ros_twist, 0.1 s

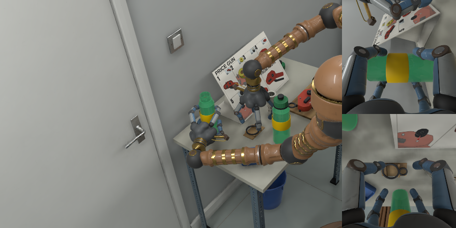R 613 -110 74, 0 0 -100, -74 -67 0, 107, tips 0 -63 179, 63 0 179, 0 63 179, -63 0 179. L 786 26 125, 45 -89 -1, -63 -32 -71, 103, tips 0 63 178, 58 2 178, -2 -60 178, -64 -2 178. Base. Camera -222 1047 1363, 60 -48 -64, -73 -66 -19

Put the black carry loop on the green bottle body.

right_twist: {linear: {x: 0.000, y: 0.000, z: 0.000}, angular: {x: 0.00, y: 0.00, z: 0.00}}
right_gripper: {position: 0.107}
right_thumb: {thumb_x: 0.000, thumb_y: 0.000, thumb_z: 0.000}
right_index: {index_x: 0.000, index_y: 0.000, index_z: 0.000}
right_middle: {middle_x: 0.000, middle_y: 0.000, middle_z: 0.000}
right_ring: {ring_x: 0.000, ring_y: 0.000, ring_z: 0.000}
left_twist: {linear: {x: -0.083, y: 0.043, z: 0.003}, angular: {x: 0.00, y: 0.00, z: 0.00}}
left_gripper: {position: 0.089}
left_thumb: {thumb_x: 0.000, thumb_y: 0.000, thumb_z: 0.000}
left_index: {index_x: 0.000, index_y: 0.000, index_z: 0.000}
left_middle: {middle_x: 0.000, middle_y: 0.000, middle_z: 0.000}
left_ring: {ring_x: 0.000, ring_y: 0.000, ring_z: 0.000}
cmd_vel: {linear: {x: 0.000, y: 0.000}, angular: {z: 0.00}}
